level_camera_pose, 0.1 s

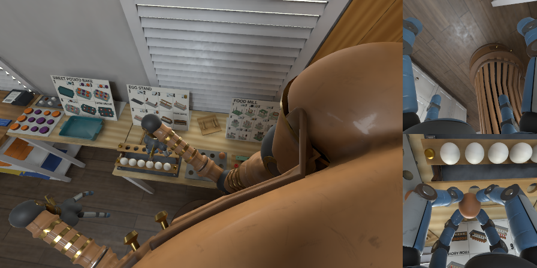R -229 812 380, -9 99 7, -61 -11 79, 37, tips 0 -29 178, 29 0 178, 0 28 178, -28 0 178. L -569 860 32, 0 100 0, -7 0 100, 195, tips 0 110 179, 110 0 179, 0 -110 179, -110 0 179. Base. Camera 991, 0 86 50, 100 0 0
R443703345491599507439489579037t500500500i500500500m500500500r500500500 L358715258500600500493500600195t500500500i500500500m500500500r500500500 B500500500

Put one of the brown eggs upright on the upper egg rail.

R430703347491599505439490579023t500506497i491500496m500491496r509500496
